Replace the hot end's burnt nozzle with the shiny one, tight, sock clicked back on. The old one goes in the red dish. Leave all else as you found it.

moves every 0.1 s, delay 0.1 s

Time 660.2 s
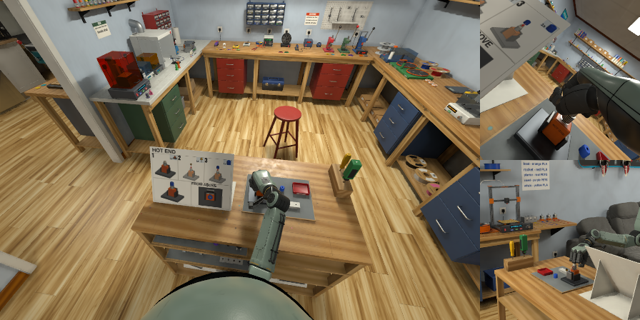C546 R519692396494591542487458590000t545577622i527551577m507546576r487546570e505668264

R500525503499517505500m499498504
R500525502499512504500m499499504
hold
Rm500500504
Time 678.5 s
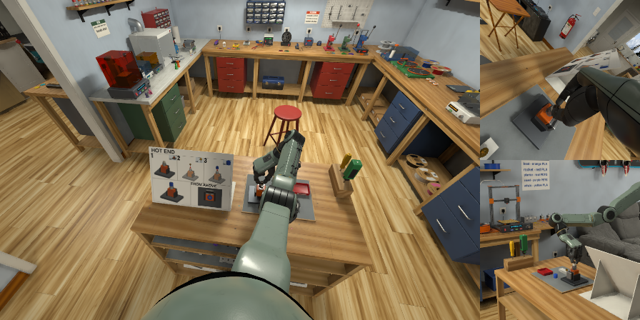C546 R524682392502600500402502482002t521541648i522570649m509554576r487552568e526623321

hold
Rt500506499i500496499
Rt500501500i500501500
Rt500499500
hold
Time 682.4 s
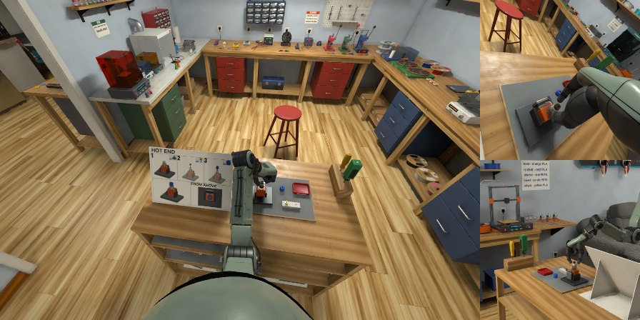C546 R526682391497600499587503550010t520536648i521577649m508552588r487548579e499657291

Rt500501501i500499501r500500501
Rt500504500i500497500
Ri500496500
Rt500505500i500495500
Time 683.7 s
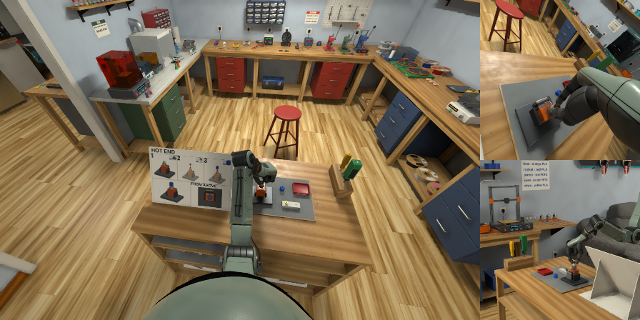C546 R526682391497600499586503550000t520543648i522571650m508552584r487549574e499657291

R499499501500486500500m500500496r500500497
R500500500500477500500
R500499500500469500500m500500496r500501497
R500500500501465500500
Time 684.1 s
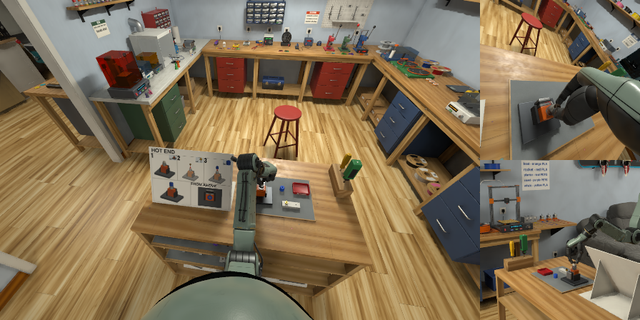C546 R526682392499600497565503576000t519543648i522571650m508552579r487549571e501659287

R500500500501465501500m500501497r500501497
R500499500500465501500
R500500500500465500500
R500500500500466501500m500501499r500502499
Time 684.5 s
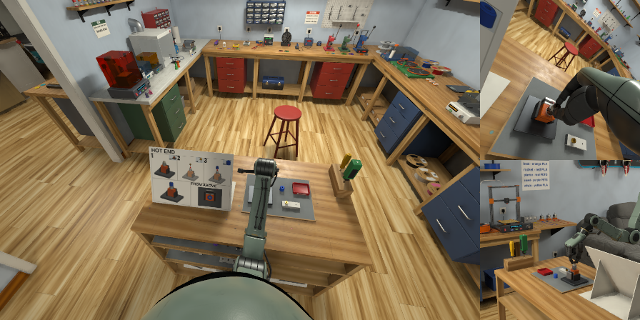C546 R526682392500600497516503599000t519543648i522571650m508553576r487550568e507660284

R499500500500465501500
R499500500500464501500
R499500501500464501500
R499500500500463501500
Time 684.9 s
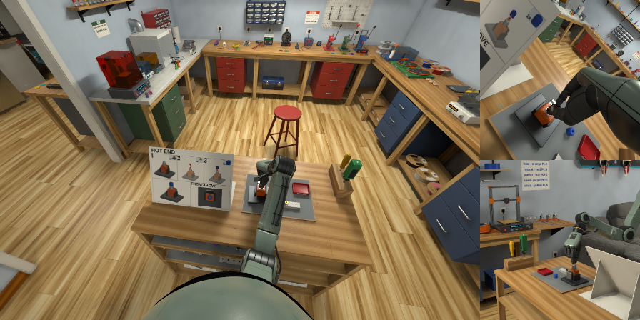C546 R525682392501600497462503592002t519542648i522571650m508554576r487552568e514656290

R499500500500462501500
R499500500500461500500t504512497
R499500500500461500500
R499500500499461501500
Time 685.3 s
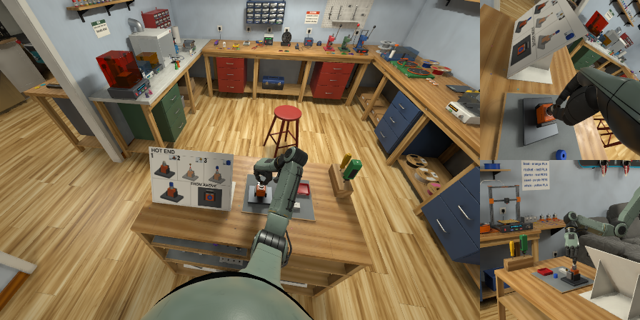C546 R525682392503600499416503554002t519542648i522571650m508554576r487552568e522646302

R499500500499463501500
R499500500500466500500t503511497i501490497
R499499499500468500500i501491498
R499500499500473500500t502510497i501492498
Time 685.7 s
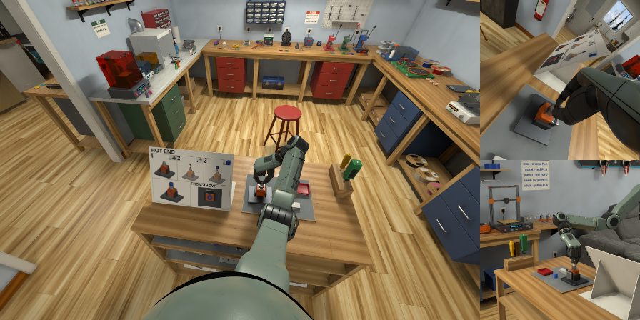C546 R525682392502600500400502503002t520542649i521571650m508554576r487552568e526630316

R499500500500479499500t502509497
R499499499499488499500t501503499i500499499m500500499r499501499
R499499499499496499500t500500499i500501500m500499503r500499503
Rt500503499i500500499m500499506r500498505
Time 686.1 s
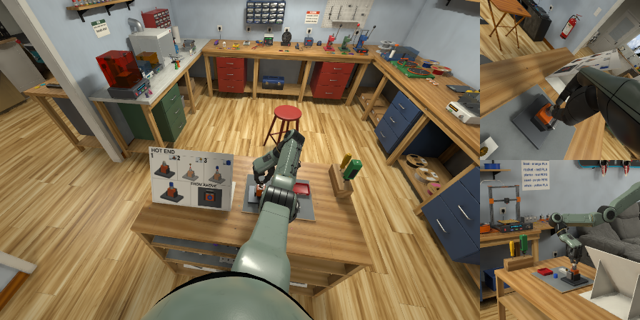C546 R524682392502600500402502482004t520540649i521571650m508554576r486552568e526622321

Rt501508498i501496499m500499507
Rt501512497i502491497m500500502r500499502
Rt502514496i502489497m500500498r500501498
Rt501511497i501492497
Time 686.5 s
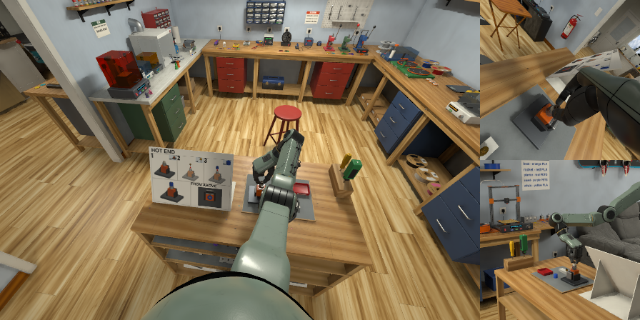C546 R524682392503600500402503482002t519541648i522570649m508553580r487550572e526622321

Rt500504499i500497499m500499500r500500499
Rt500499500i500501500m500500502r500499502
Rt500499500i500501500
Rt500499500i500502500
Rt500499500
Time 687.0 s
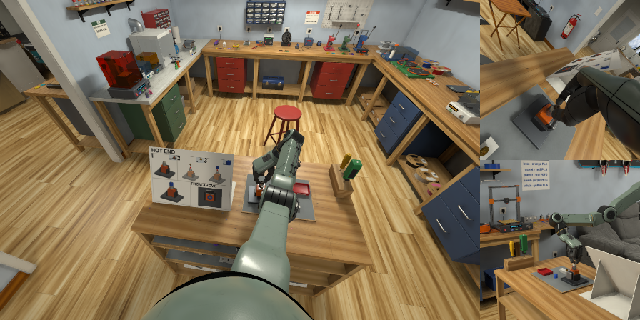C546 R524682392503600500402503482005t519539649i522572649m508553581r487550572e526623321

Rt500497500i499503500
Rt501493500i499507501m500500502r500500502
Rt500492500i498508501r500499504
Ri499507500m500501504r500499505
Ri499504500m500500503r500499505
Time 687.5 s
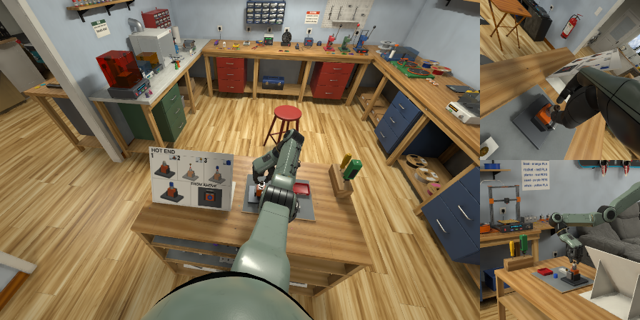C546 R524682392503600500402503482015t519532649i521579650m508553583r487549575e526623321

hold
R500500500500501500500m500500503r500500502
R500500500500510500500
R500500500500521500500
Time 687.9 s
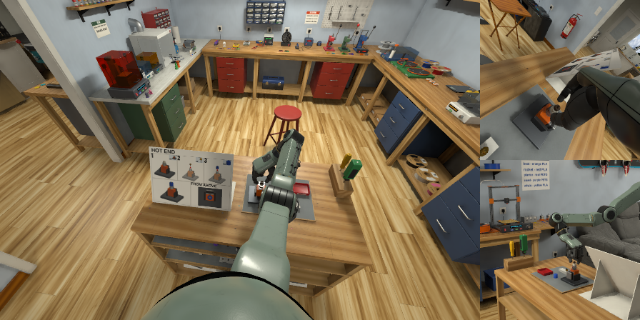C546 R524682392503600500401503485019t519530649i520581650m508553587r487549579e526625320

R501501499500528500500m500500502
R500500500501531500500
R500500500501533500500m500499501
R500501500500536500500m500499501
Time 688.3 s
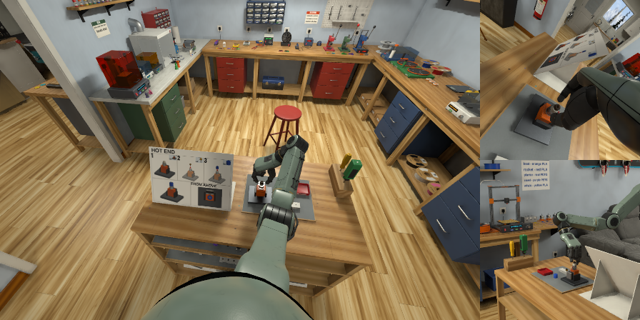C546 R525682392503600499404503529019t519530649i520582650m508553589r487549579e524640308

R499501499500539500500
R499501499501540500500
R500501499501540500500
R500501500501540500500
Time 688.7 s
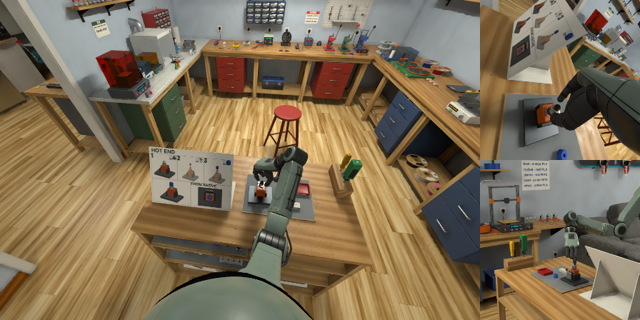C546 R525682392502600497437503578018t519530649i520582650m508552590r487549579e518653293

R500500500501538500500
R499500500500536499500
R500501500500536499500
R500501500500535499500
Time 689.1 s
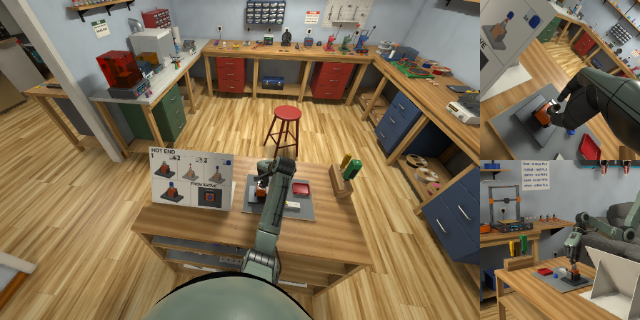C546 R525682392499600497491503600018t519530649i520582650m508552590r487549579e510659285

R499501500500535499500
R499501500500535499500
R500500500500535499500
R500500501499535499500
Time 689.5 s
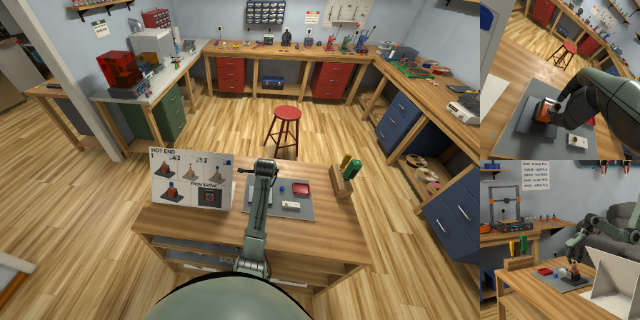C546 R526682392498600498544503590018t519530649i520582650m508552590r487549579e504660284

R499500501499535499500t500502500i500498500
R499500500499531499500t500503500
R499500500499526499500t501507499i501493499m500500498r500500499
R500500500499515499500t500501500i500499500m499500500r500500501
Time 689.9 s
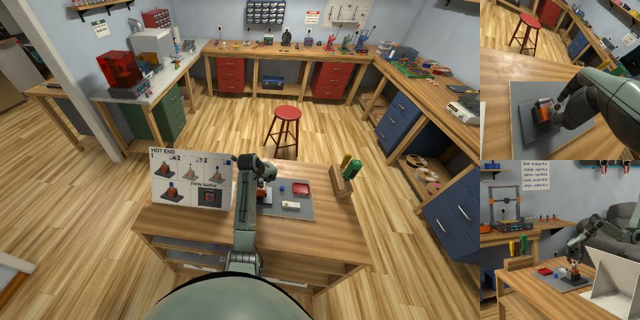C546 R526682391497600500582503557015t519532649i520580650m508552590r487549579e499657290

Rt500501500
Rt500499500r500500501
hold
Rt500501500i500498500
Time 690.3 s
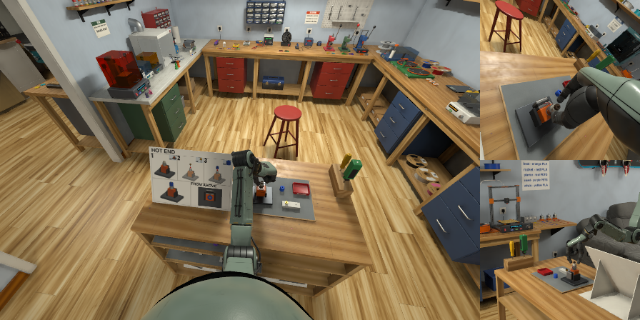C546 R526682391497600499586503550013t520534648i520579650m508552590r487549580e499657291

Rt500504500i501495500
hold
Rt500504500i501495500
Rt500503500i500495500
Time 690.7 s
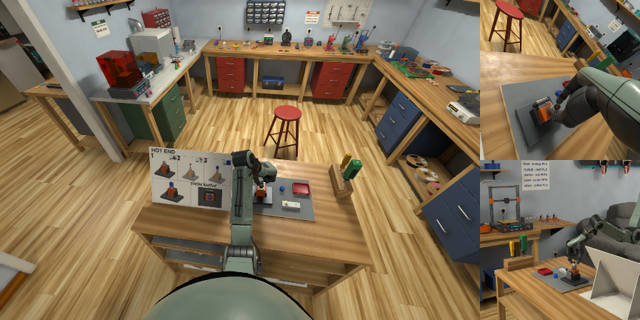C546 R526682391497600499586503550007t520538648i521574650m507552590r487549580e499657291

Rt500503500
Rt500499500i500499500
Rt500502499i501496498m500500499r500500499
Rt500506498i501492497m501500496r500500496
Rt501511497i502488496
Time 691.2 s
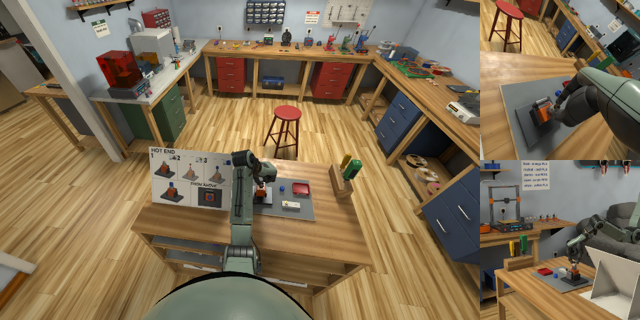C546 R526682391497600499586503550003t520541648i522571650m508552588r487549579e499657291

R499500500500499500500m500500496r500500496
R499500500500492500500m500500496r500500497
R499500500500483500500i502489497m500500496r500500497
R499500500500473500500m500500496r500500497
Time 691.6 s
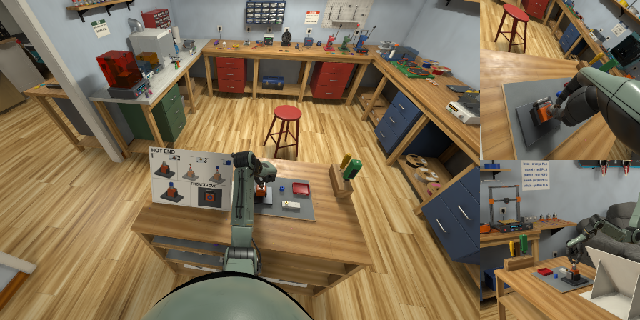C546 R526682391498600498579503561000t520542648i522571650m508552583r487549574e500658289

R500500500500466500500i501488496m500500496r500501497
R500500500500465500500m500500496r500501497
R499500500501465501500
R499500500501465501500m500501497r500501497
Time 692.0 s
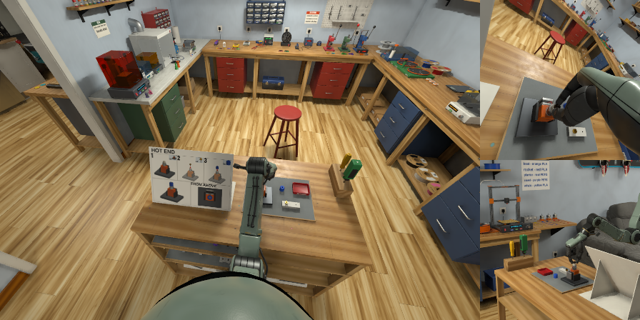C546 R526682392499600497537503593001t519542648i521570650m508553578r487550570e505660284

R500500500500466501500
R500500500500466501500
R499500500500464501500m500501499r500501499
R499500500500463501500
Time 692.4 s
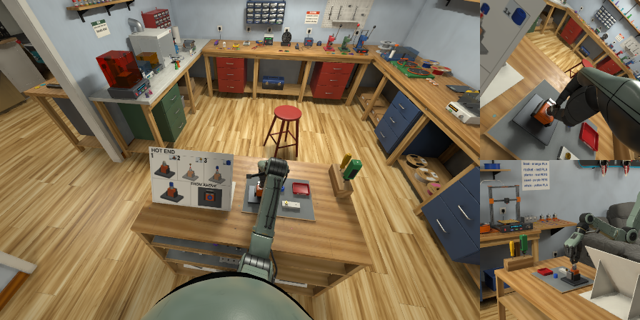C546 R525682392501600497483503599002t519542648i521570650m508554576r487551568e511658286

R500500500500463501500
R500500500500463500500
R499500500500462500500
R499500499499461501500
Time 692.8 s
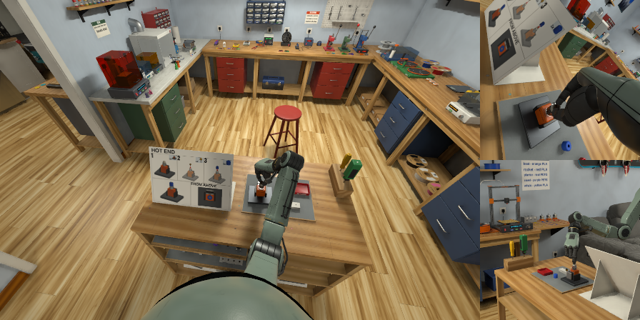C546 R525682392502600498432503573002t519541648i522570650m508554576r487551568e519651296

R500500499499461501500
R500500500500462500500
R499500500500464500500
R499500499500467500500
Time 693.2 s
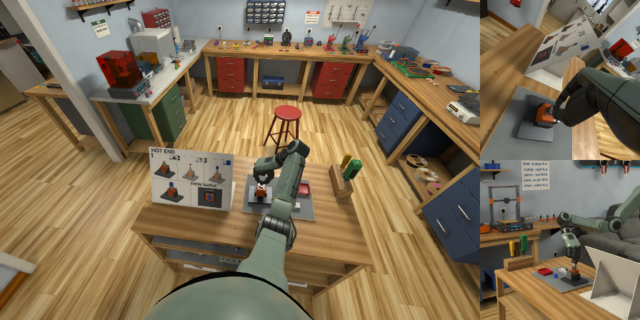C546 R525682392503600500403503523002t519541648i522570649m508554576r487551568e525637311

R500500499500470500500
R500500500499475500500
R499500500499482500500
R500499499500491499500
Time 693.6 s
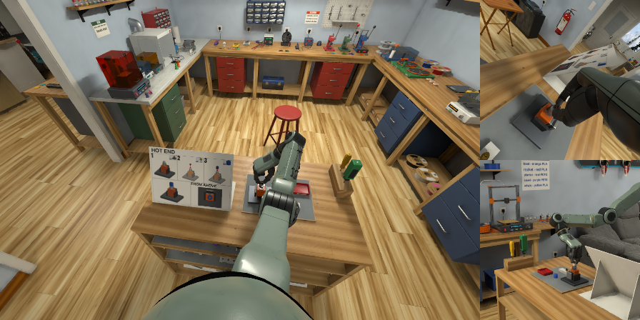C546 R524682392502600500401502484002t520541648i522569649m508554576r487551568e526623321

R500499499
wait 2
R500498500
hold
R500497500t502510497i502491497
R500496500
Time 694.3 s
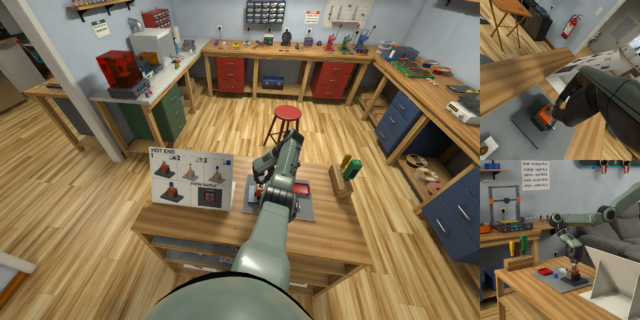C546 R524682392503600500402503482003t520541648i522569650m508554576r487551568e526623321

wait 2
R500496499500495500500
R500496499500489500500
R500497500500486500500
R500498500500487500500
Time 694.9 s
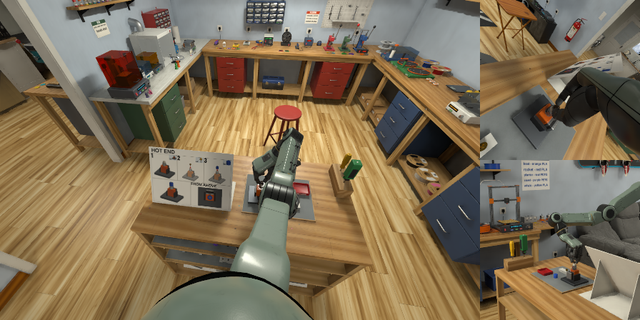C546 R524682392503600501404503472002t520541648i522570650m508554576r487551568e526616325

R500498500500492500500
hold
hold
R500499499
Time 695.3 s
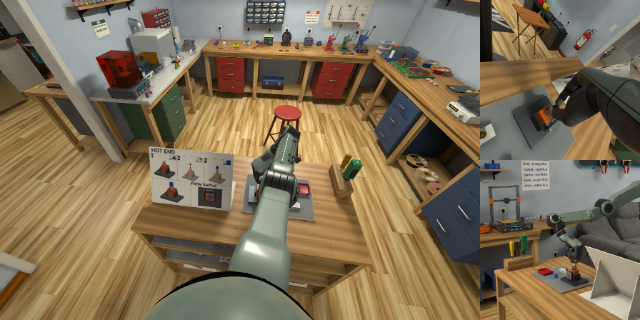C546 R524681392502600501408503462002t521541648i522570650m508554576r487551568e525612328

R500501499t501508498i501492498
Rt500503499i500497499
Rt500499500i500501500
hold
